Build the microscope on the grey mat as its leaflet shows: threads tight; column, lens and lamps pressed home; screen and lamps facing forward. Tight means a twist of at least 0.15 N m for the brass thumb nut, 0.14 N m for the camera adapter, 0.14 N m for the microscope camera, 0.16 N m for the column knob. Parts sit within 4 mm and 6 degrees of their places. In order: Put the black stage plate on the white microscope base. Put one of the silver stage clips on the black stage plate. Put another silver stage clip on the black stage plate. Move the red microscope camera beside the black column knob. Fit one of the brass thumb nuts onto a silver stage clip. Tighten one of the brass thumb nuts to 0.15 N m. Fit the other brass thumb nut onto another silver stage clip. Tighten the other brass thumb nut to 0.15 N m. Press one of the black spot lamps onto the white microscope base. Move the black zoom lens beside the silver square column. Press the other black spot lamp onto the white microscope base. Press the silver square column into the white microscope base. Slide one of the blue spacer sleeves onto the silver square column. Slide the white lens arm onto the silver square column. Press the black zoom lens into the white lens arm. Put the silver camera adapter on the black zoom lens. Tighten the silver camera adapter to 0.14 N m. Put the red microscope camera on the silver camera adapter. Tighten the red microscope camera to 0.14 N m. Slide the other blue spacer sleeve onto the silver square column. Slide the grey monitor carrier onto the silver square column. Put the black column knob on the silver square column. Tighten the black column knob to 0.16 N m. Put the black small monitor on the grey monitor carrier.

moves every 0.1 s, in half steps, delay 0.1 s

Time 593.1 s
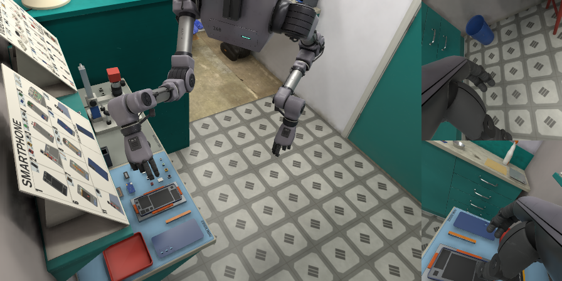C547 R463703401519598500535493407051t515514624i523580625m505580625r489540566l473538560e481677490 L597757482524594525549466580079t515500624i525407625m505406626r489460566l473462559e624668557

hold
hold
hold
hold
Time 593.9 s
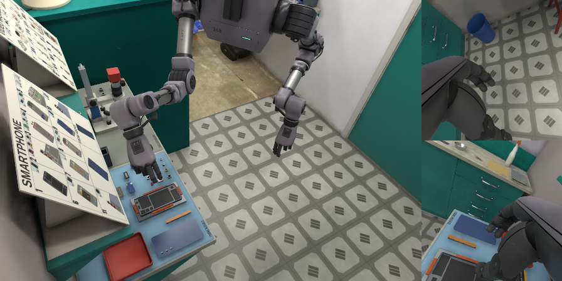C547 R462703401518598500534493406051t515514624i523580625m505580625r489540566l473538560e481677490 L597757483524594525549466580079t515500624i525407625m505406626r489460566l473462559e624668557

R436512532506522510500
R423524542508528514500
R418530550509530516500
R418530550509530516500
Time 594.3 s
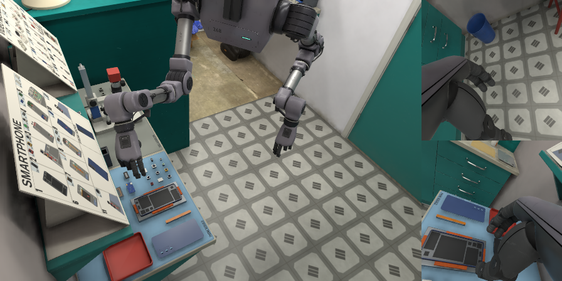C547 R446707410509600502515501401051t515514624i523580625m505580625r489540566l473538560e477683496 L597757483524594525549466580079t515500624i525407625m505406626r489460566l473462559e624668557

R419530551507530517500
R422530554506530519500
R424528560505530520500
R428524560505528520500
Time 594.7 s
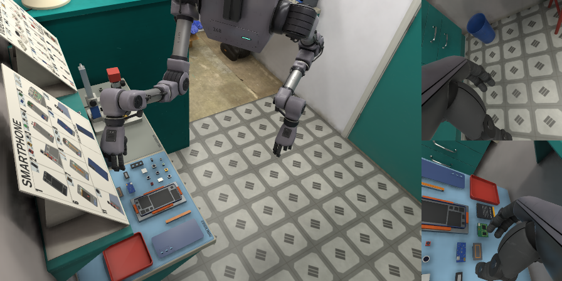C547 R428713422497600506491506401051t515514624i523580625m505580625r489540566l473538560e474689505 L597757483524594525549466580079t515500624i525407625m505406626r489460566l473462559e624668557

R430522559504528523500
R433522559504528523500
R437518559501528522500
R440516560501528525500
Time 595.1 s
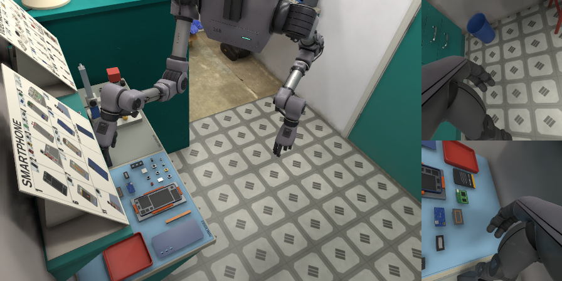C547 R412718435483598510469505405051t515514624i523580625m505580625r489540566l473538560e472694515 L597757483524594525549466580079t515500624i525407625m505406626r489460566l473462559e624668557

R446514559500524528500
R449514555498522529500
R448512553496522530500
R448514550496520530500
